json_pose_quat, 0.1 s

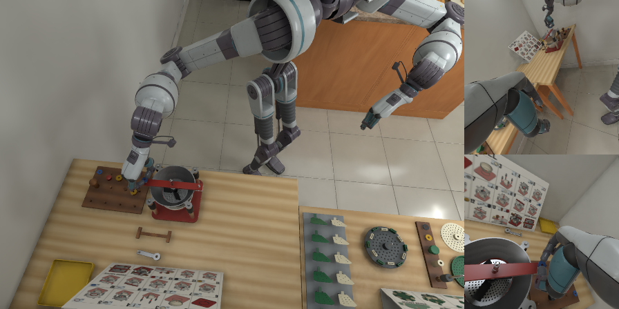R 40 -814 179, 0 1 -100, 26 -97 -1, 5, tips 25 39 133, 27 72 135, 9 55 81. L 414 23 226, -2 -2 -100, 2 100 -2, 23, tips 21 -28 153, 22 -88 154, 9 -54 93. Base. Camera 552 -855 1113, -36 34 -87, 64 77 3
{"right": {"position": [0.040, -0.814, 0.179], "rotation": [0.005, -0.992, -0.129, -0.001], "gripper": 0.005, "thumb": [0.025, 0.039, 0.133], "index": [0.027, 0.072, 0.135], "middle": [0.009, 0.055, 0.081]}, "left": {"position": [0.414, 0.023, 0.226], "rotation": [0.012, -0.010, -1.000, 0.009], "gripper": 0.023, "thumb": [0.021, -0.028, 0.153], "index": [0.022, -0.088, 0.154], "middle": [0.009, -0.054, 0.093]}, "base": [0.000, 0.000, 0.000]}

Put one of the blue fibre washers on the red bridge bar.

{"right": {"position": [0.040, -0.814, 0.173], "gripper": 0.001, "thumb": [0.024, 0.041, 0.132], "index": [0.027, 0.070, 0.134]}, "left": {"position": [0.414, 0.023, 0.225], "index": [0.022, -0.089, 0.154]}}
